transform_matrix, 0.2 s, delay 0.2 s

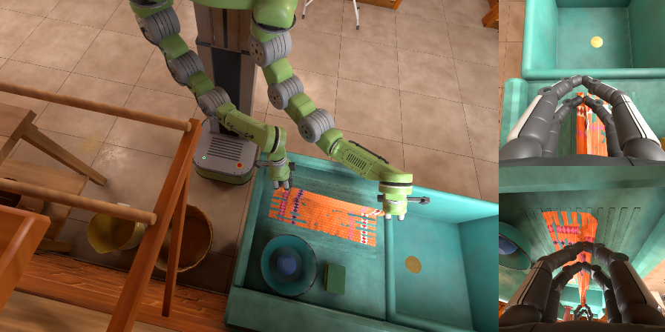R 468 365 113, 16 36 -92, -99 4 -16, 0, tips 19 -3 147, 18 8 148, -18 5 148, -18 -6 148. L 479 770 122, 1 52 -85, 100 -4 -1, 0, tips 18 5 148, 18 -5 149, -18 -5 148, -18 9 148. Camera 790 251 938, -40 -3 -91, -21 98 6
right matrix: 0.023 -0.987 0.160 0.468 -0.934 0.036 0.356 0.365 -0.357 -0.158 -0.921 0.113; gripper: 0.000; thumb: 0.019 -0.003 0.147; index: 0.018 0.008 0.148; middle: -0.018 0.005 0.148; ring: -0.018 -0.006 0.148
left matrix: 0.036 0.999 0.011 0.479 0.853 -0.036 0.521 0.770 0.521 -0.009 -0.854 0.122; gripper: 0.000; thumb: 0.018 0.005 0.148; index: 0.018 -0.005 0.149; middle: -0.018 -0.005 0.148; ring: -0.018 0.009 0.148

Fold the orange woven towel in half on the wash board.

right matrix: 0.017 -0.998 0.062 0.401 -0.929 0.007 0.370 0.365 -0.369 -0.064 -0.927 0.081; thumb: 0.019 0.011 0.140; index: 0.018 -0.015 0.137; middle: -0.018 -0.016 0.137; ring: -0.018 0.014 0.138
left matrix: 0.001 1.000 -0.003 0.411 0.910 0.001 0.414 0.772 0.414 -0.003 -0.910 0.093; thumb: 0.018 -0.010 0.140; index: 0.018 0.017 0.136; middle: -0.018 0.016 0.137; ring: -0.018 -0.013 0.137
